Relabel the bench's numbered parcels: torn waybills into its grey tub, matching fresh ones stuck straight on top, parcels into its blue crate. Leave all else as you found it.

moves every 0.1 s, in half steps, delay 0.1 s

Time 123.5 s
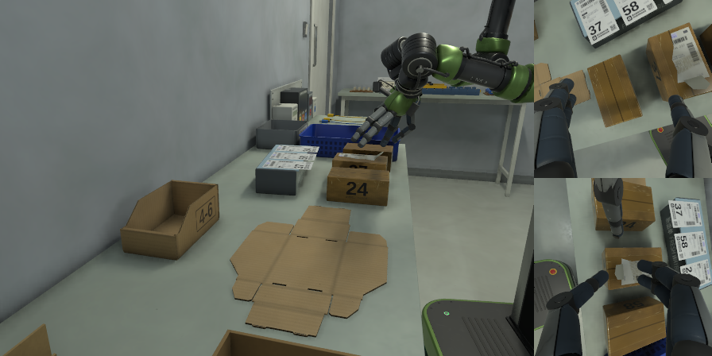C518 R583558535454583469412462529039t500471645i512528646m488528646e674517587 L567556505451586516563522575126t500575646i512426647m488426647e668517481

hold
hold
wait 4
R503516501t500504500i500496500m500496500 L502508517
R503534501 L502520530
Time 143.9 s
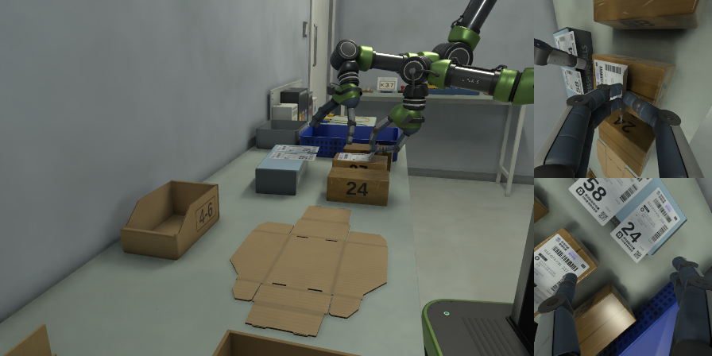C518 R548562561463593496438479576126t500425646i512574646m488574646e645509587 L577569535439577520573564476000t500508644i512493646m488494647e670517481

R490560471 L492488502t500509500i500492500m500489500
R499546494 L489482505t500518501i500487501m500484500
L489478505t500519501i500488501m500487500
R505522502 L497484504t500515500
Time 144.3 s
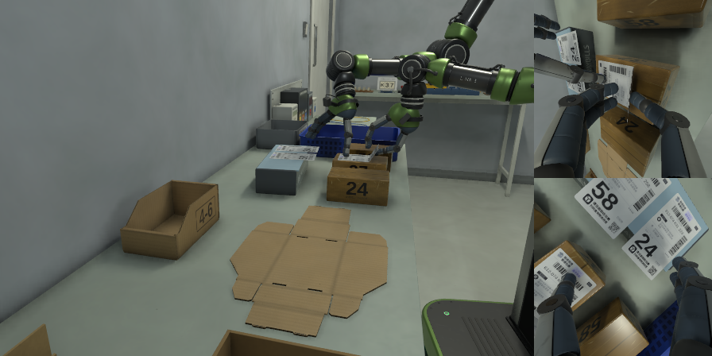C518 R545569556464593494438480576126t500424645i512574646m488574646e640507584 L575567535439577520573564476021t500521645i512483646m488482647e669517481

L506492499t500509500
Rt500502501 L512496496
Rt500503501 Lt500500499
L510496497500500500500t500498500
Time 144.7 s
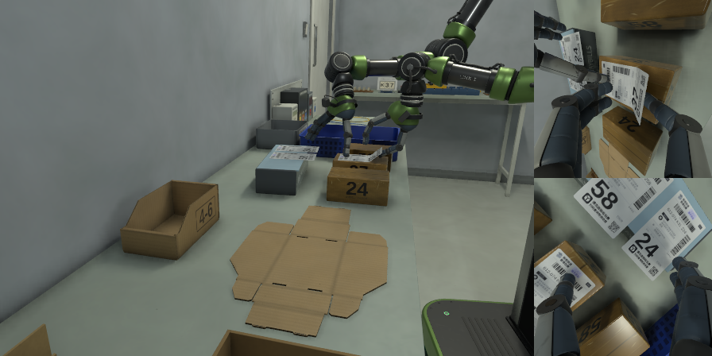C518 R545570556465593492437483576126t500422644i512574646m488574646e639506585 L575566535439577520573564476038t500533646i512477647m488477647e669517481

Rt500505502 Lt500496500
L508496498t500495500
Rt500506502 Lt500495499
Rt500506503 Lt500495499
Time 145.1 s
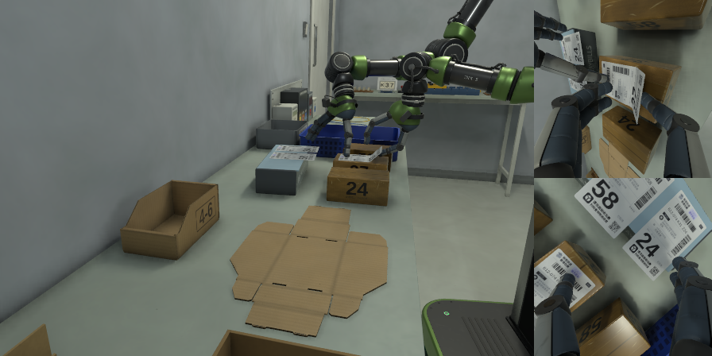C518 R545570556465593492437483576126t500422644i512574646m488574646e639506585 L576566535438576520572565476035t500530646i512477647m488477647e670517481

Rt500507503 L506496499t500495499
Lt500495499
Rt500507503
Rt500508503 L505496497t500496499
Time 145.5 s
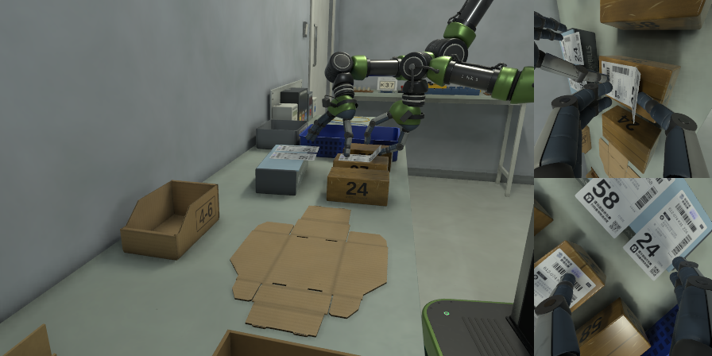C518 R545570556465593492437483576126t500423644i512574646m488574646e639506585 L576566535439576520573565476032t500526646i512477647m488477647e670517481

Rt500508504
L505496497
Rt500509504 Lt500497499
L506498499
L506498499
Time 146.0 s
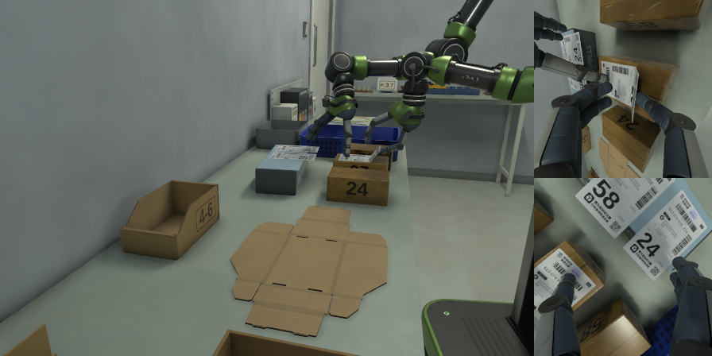C518 R545570556465593492437483576126t500423645i512574646m488574646e639506585 L577566535439576520573565476030t500525645i512477647m488477647e670517481

Rt500510504
L504496498
L504496498
hold
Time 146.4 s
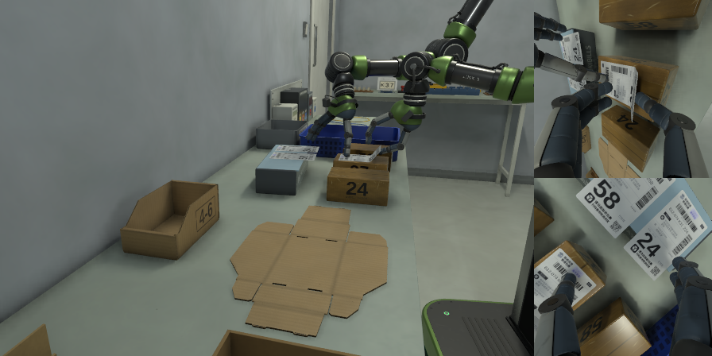C518 R546570556465594492437483576126t500424645i512574646m488574646e639506585 L577566535439576520573565476030t500524645i512477647m488477647e670517481

Rt500510503 L505496497
Rt500511504 L506496499
R504516503 L513496496t500499500
L523498493
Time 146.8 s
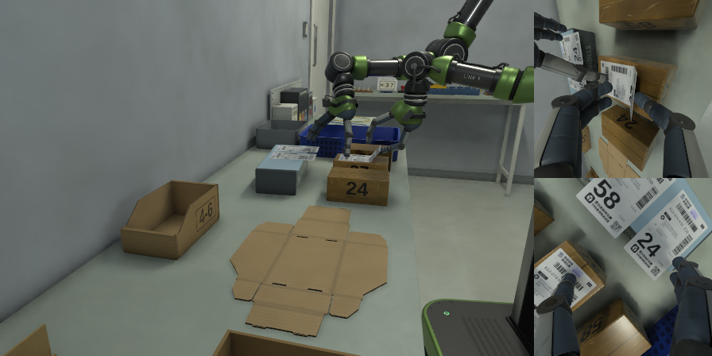C518 R546570555466594492437483576126t500424645i512574646m488574646e639506585 L577565535439576520573564476029t500523645i512477647m488477647e670517480

Rt500511504 L530500489t500501501
L535500489
L537498489
L537498489
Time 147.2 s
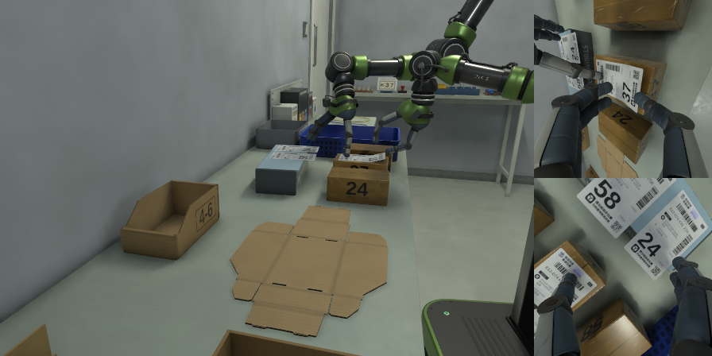C518 R546569555465594492437483576126t500425645i512574646m488574646e639506585 L582565533439576520573564476030t500524646i512477647m488477647e674517478

L527498491
Rt500511504 L515500495
hold
hold
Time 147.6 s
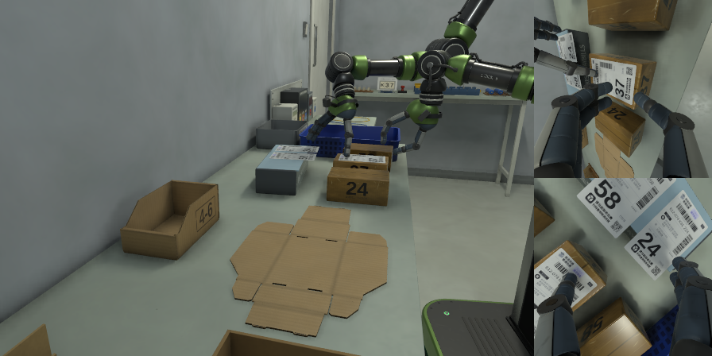C518 R546569555465594492437483576126t500425645i512574646m488574646e639506585 L587565532439577520573564476030t500524646i512477647m488477647e678517475

hold
hold
hold
L498500501
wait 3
R502492504 L503486492501500502500
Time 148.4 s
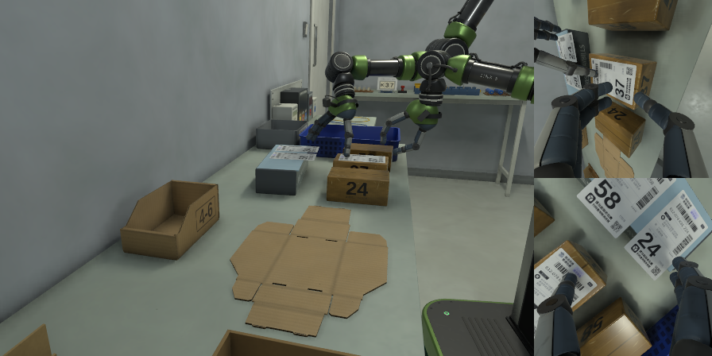C518 R546569555466594492437483576126t500425645i512574646m488574646e639506585 L587565532439577520573564476030t500524646i512477647m488477647e678517475

R510472502 L505472484501500506500
R543468488 L511460477502500508500
R580478472t500500501 L514456473502500508500
R578510473t500492497 L513458471
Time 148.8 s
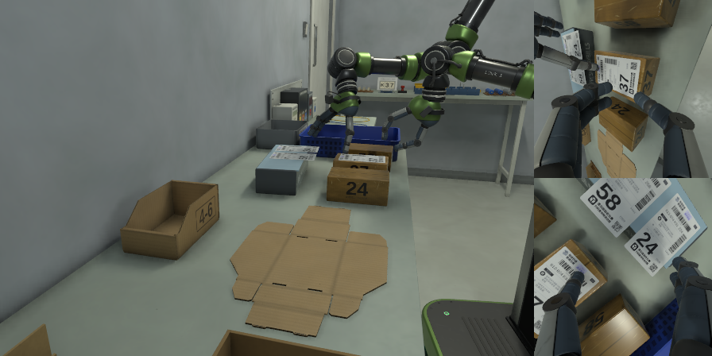C518 R549566555464593495438480576122t500435649i512574646m488574646e642508584 L587561529437575521571566477030t500524646i512477647m488477647e680517474

R550534484t500491496 L506464468501498506500
R518536496t500494497 L498474465
R502520499 L490482462502500504500
R501498502t500497499 L484486459502500504500
